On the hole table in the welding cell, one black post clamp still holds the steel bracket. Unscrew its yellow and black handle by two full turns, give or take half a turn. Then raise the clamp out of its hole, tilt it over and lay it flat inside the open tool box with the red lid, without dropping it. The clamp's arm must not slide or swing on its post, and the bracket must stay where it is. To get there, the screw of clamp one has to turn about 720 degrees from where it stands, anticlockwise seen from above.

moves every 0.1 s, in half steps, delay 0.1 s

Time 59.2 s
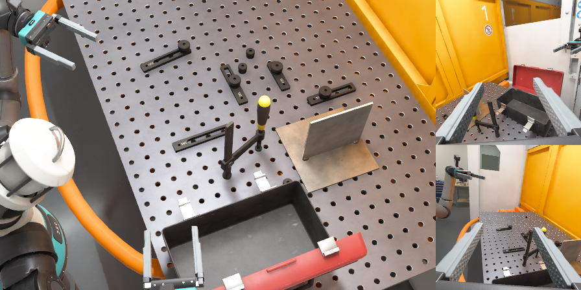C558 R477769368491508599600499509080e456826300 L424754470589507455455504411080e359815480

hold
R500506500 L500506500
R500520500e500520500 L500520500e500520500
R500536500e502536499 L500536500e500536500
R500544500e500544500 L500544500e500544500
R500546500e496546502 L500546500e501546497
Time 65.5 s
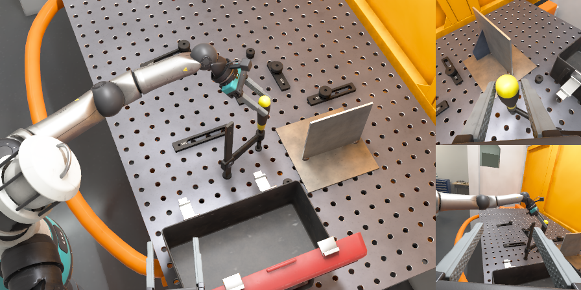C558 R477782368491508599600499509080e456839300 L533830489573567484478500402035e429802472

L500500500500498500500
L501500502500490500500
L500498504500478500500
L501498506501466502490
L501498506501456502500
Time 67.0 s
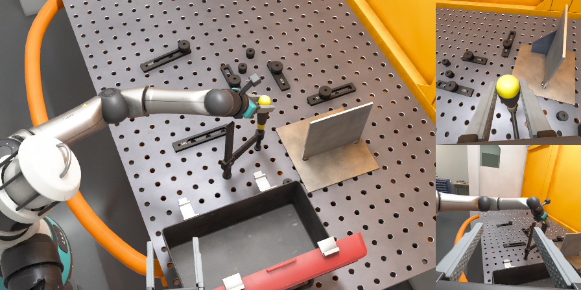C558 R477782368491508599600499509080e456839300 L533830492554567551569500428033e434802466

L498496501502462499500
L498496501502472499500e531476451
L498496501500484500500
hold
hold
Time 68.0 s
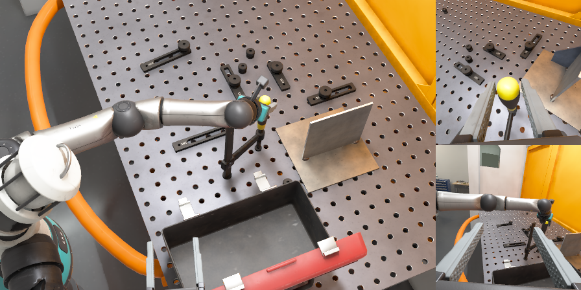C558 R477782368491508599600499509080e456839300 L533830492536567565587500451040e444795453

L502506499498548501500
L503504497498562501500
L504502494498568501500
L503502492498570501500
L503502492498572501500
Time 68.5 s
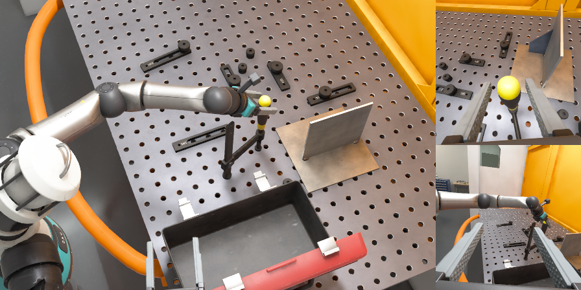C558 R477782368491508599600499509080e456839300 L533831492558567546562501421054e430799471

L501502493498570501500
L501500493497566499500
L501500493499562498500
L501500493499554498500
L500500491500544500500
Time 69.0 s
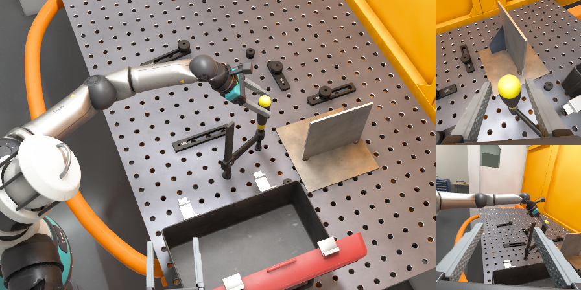C558 R477782368491508599600499509080e456839300 L534831490574567498498500400054e424800476

L499498492500528500500
hold
hold
hold
L501500502500500500471
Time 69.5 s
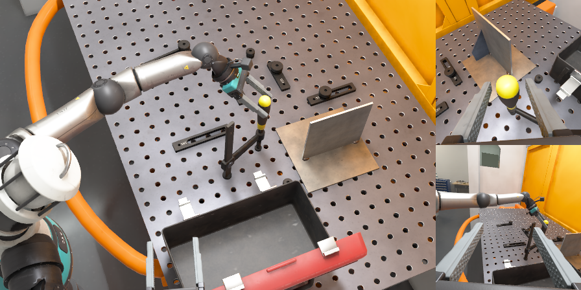C558 R477782368491508599600499509080e456839300 L533830489572567482476500403054e429799472

L501500502500498500500
L501500502502488499500
L500500504503478501500
L500500504501466502500
L501498506500456500500
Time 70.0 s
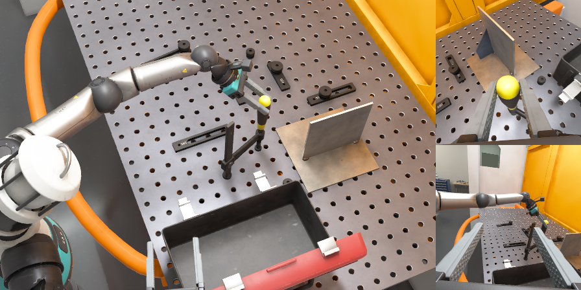C558 R477782368491508599600499509080e456839300 L534830489573567489485501401033e427800474

L501498506500450500500
L501498506500448500500
L502498505502450499490
L502498505502450499500
L502498505502450499500
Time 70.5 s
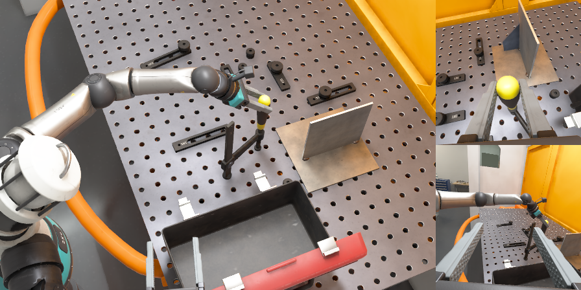C558 R477782368491508599600499509080e456839300 L533830490571568518524500403033e424799476

L501498506501450497500
L501498506501450497500
L500498504502448499500
L500498504502448499500
L500498504500450500500
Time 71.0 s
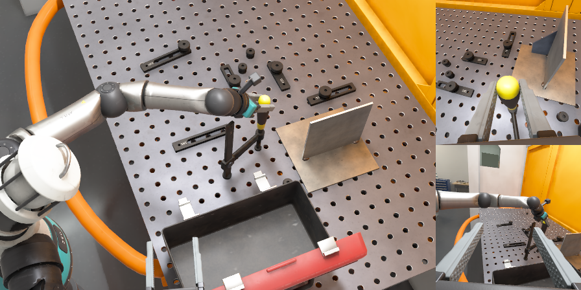C558 R477782368491508599600499509080e456839300 L533830492553567552569500428033e434797467

L501498502500460500500
L501498502502472499517
L503500501502486499500
L502502499500498500500
L501504497498514501500
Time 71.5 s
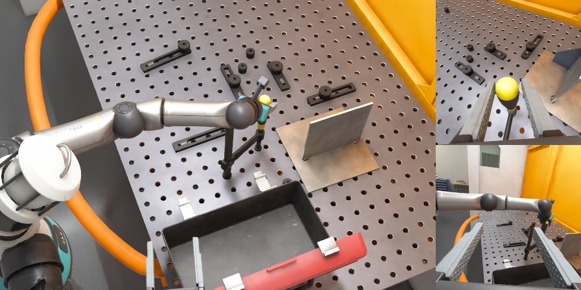C558 R477782368491508599600499509080e456839300 L533830493535566566588500453046e445794451

L500504500498530501500
L503504501500548500500
L505502496498564501500
L504502494498570501500
L504500494498572501500
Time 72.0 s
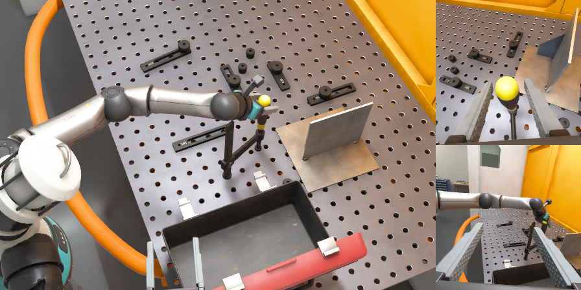C558 R477782368491508599600499509080e456839300 L533831492551567554572501431050e434797467

L503502492498572501500
L503500492497570499500
L501500493497566499500
L499500494500562500500
L499498494500556500500
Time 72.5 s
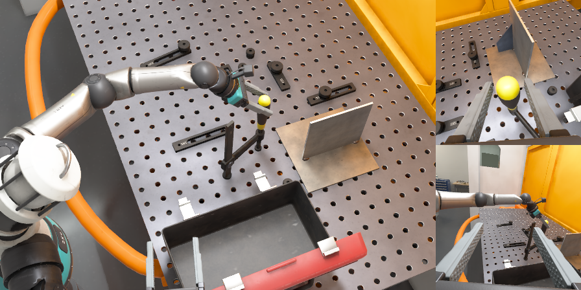C558 R477782368491508599600499509080e456839300 L534831490574567507509500400050e424800477

L500500491499544498475
L499500494499528498500
hold
L500498500501494502500
L501498502503482501500
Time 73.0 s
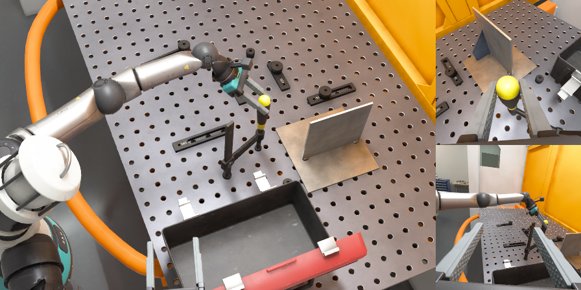C558 R477782368491508599600499509080e456839300 L534831489572567482477500403033e429798472

L502498504502468499500
L501496506502458499500
L503496507502452499500
L503496507502450499500
L501496506502448499500
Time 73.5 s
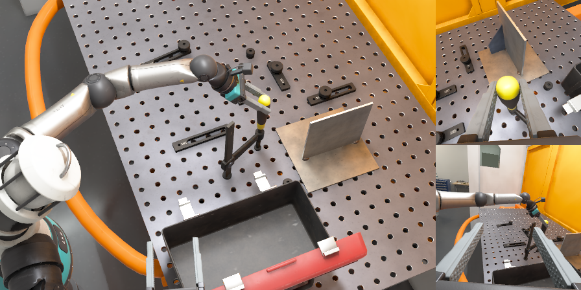C558 R477782368491508599600499509080e456839300 L534831490574568505507500400033e423799477

L501496506502450499500
L501498506502450499500
L501498506502448499500
L501496506501448497500
L501496506501450497500
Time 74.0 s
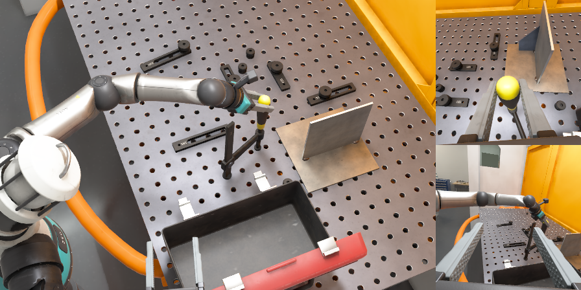C558 R477782368491508599600499509080e456839300 L533831491563567539552501415033e429797473

L501498506500450500500
L500496504502448499500
L499496503502456499500
L501496502502468499517
L501498502502482499500
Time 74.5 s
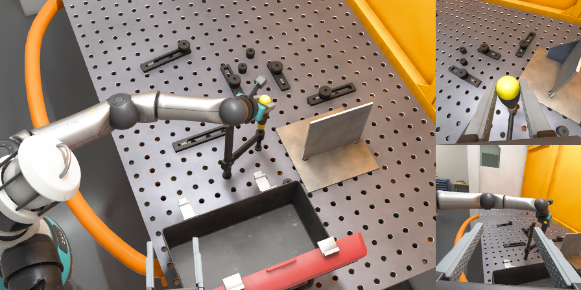C558 R477782368491508599600499509080e456839300 L533831493539567563585500447033e442795457

L500502500500494500500
L500506500500510500500
L501504502500524500500
L503504501498542501500
L505502496498560501500
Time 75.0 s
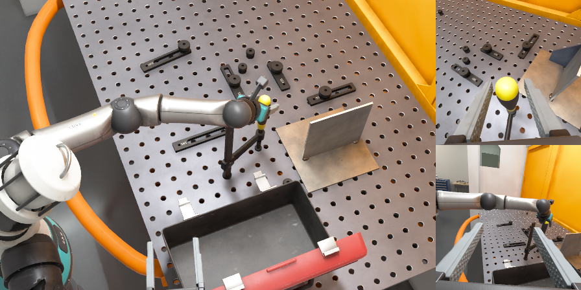C558 R477782368491508599600499509080e456839300 L533830493539566564586500448050e442795457

L504502494498570501500
L504502494498572501500
L503500492498570501500e450502546
L503500492498568501500
L501500493497566499500
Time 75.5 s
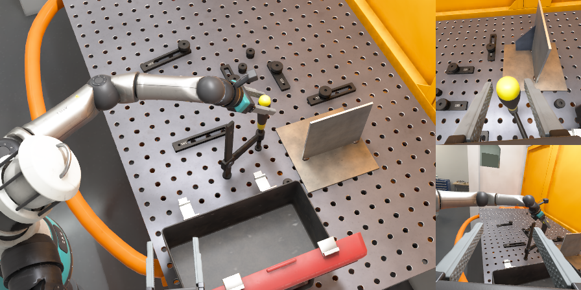C558 R477782368491508599600500509080e456839300 L534831491568567528537501407050e426797475

L499500494499564498500
L500498496500558500500
L501500493500548500500
L500500491499536498500
L499500494500520500500
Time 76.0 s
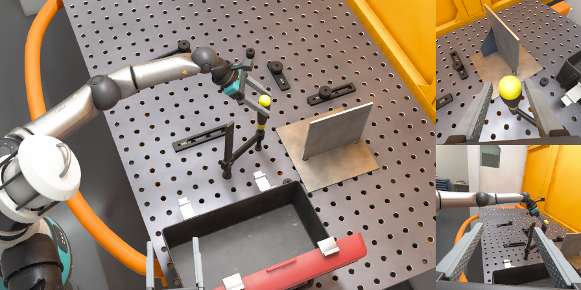C558 R477782368491508599600499509080e456839300 L534830490573567488484500401050e427798474

L499500498
hold
hold
L500500500500498500475
L500500500500496500500
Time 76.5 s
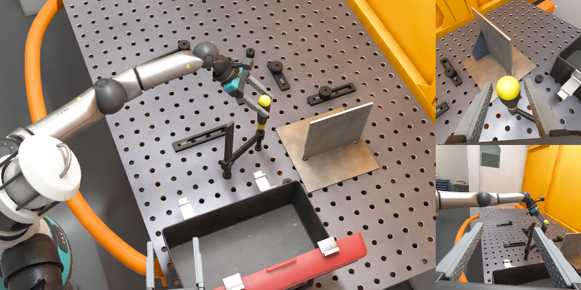C558 R477782368491508599600499509080e456839300 L534831489572567482476500403050e430797471

L501500502502488499500
L500498504502478499500
L501498508500466500500
L501498508500456500500
L501498508502450499500
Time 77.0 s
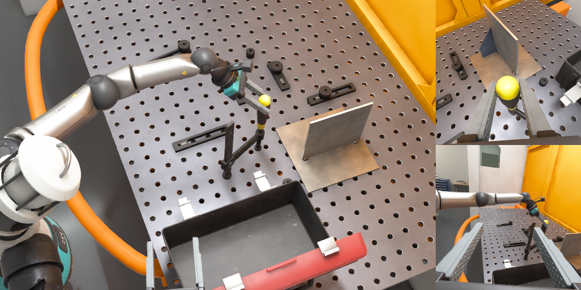C558 R477782368491508599600499509080e456839300 L534831490574567494492500400033e425798476

L501498508502450499490
L501498508502450499500
L502498505502448499500
L502498505502448499500
L502496505502450499500
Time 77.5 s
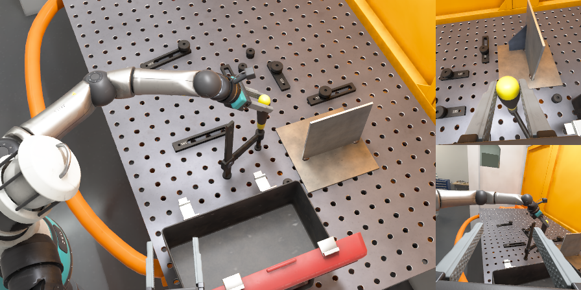C558 R477782368491508599600499509080e456839300 L534831491570567524533500406033e425795476

L501496506502450499500
L500496504502450499500
L502498504502448499500
L502498504502450499500
L501498502502460499500
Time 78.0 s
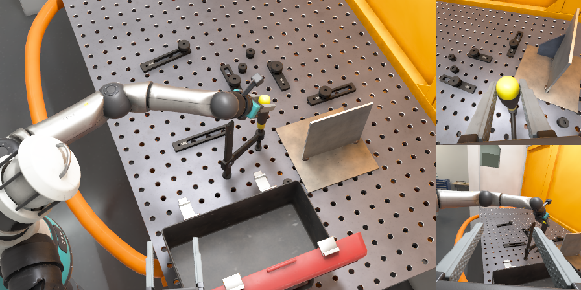C558 R477782368491508599600499509080e456839300 L533831492548567556576500435033e437794463

L503498501502472499517
hold
L501502497500498500500
L500504500500514500500
L502504499500530500500
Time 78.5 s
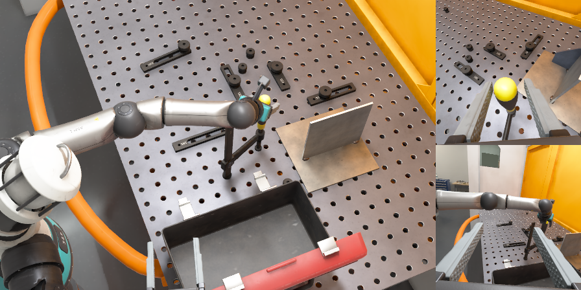C558 R477782368491508599600499509080e456839300 L533830493535567566588500453050e445793451

L503504501498548501500
L505502496498562501500
L504500494498568501500
L503502492498570501500
L503502492498570501500
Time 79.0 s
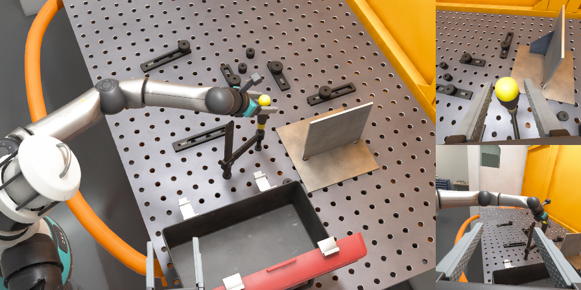C558 R477782368491508599600499509080e456839300 L534831492560567543558501418050e431795471

L501500493497568499500
L502500495497564499500
L502498495500562500500
L501500493500556500500
L499500492499544498500
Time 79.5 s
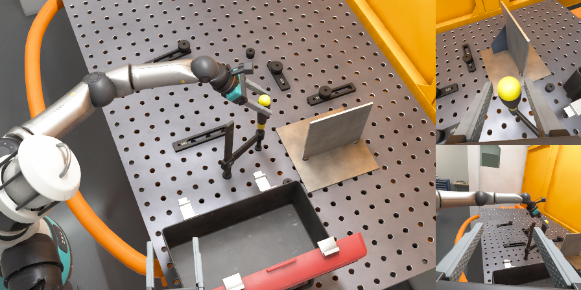C558 R477782368491508599600499509080e456839300 L534831491574567500500500400050e424798476

L499500492499530498475
hold
L500498500503498501500
L500500504503486501500
L501498506500472500500
